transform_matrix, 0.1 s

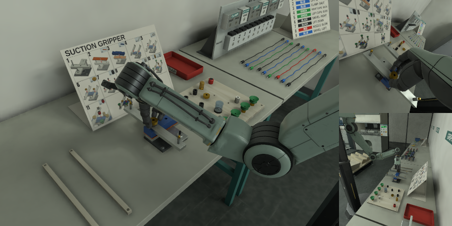R 387 -486 109, -2 -5 -100, -77 -63 5, 29, tips 19 32 149, 31 80 150, 8 80 150, -14 52 68. Base. Camera 611 142 669, -32 -71 -62, -93 36 6
matrix: 0.634 -0.773 -0.024 0.387 -0.773 -0.633 -0.046 -0.486 0.020 0.048 -0.999 0.109; gripper: 0.029; thumb: 0.019 0.032 0.149; index: 0.031 0.080 0.150; middle: 0.008 0.080 0.150; ring: -0.014 0.052 0.068
base: 0.000 0.000 0.000

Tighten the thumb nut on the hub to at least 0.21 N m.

matrix: 0.714 -0.699 -0.019 0.387 -0.699 -0.713 -0.048 -0.486 0.020 0.048 -0.999 0.109; gripper: 0.031; thumb: 0.019 0.031 0.149; middle: 0.008 0.081 0.150; ring: -0.014 0.050 0.073
